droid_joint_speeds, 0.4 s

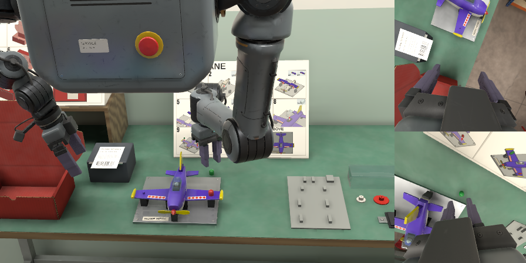R joints 0 -3 -24 84 27 -84 -39, 399 -101 859, 0 1 -100, 59 -80 -1, 31. L joints 63 75 -122 134 -27 -28 43, 204 226 983, 6 -34 -94, -99 -17 0, 94. Torso joints 627. Base. Camera -936 -234 1737, 86 11 -50, 9 -99 -5

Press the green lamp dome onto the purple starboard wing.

[0.08, -0.09, 0.07, -0.21, 0.06, 0.13, 0.13, 0.67, 0.00, 0.00, 0.00, 0.00, 0.00, 0.00, 0.00, 0.00, 0.000, 0.000, 0.000, 0.000]
